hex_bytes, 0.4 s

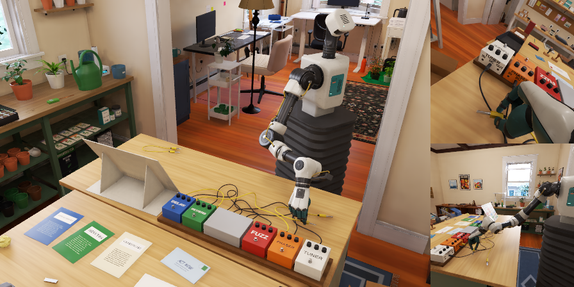R 366 1001 1175, 16 99 -7, -45 0 -89, 2, tips 14 33 124, 18 55 126, 6 45 63, -10 42 56, -22 42 51. Base. Camera 1051, 0 48 88, 100 0 0

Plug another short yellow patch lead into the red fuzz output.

7C37F37DC7D08168B1FFF800800800800800800800800800800800800800800800800800800
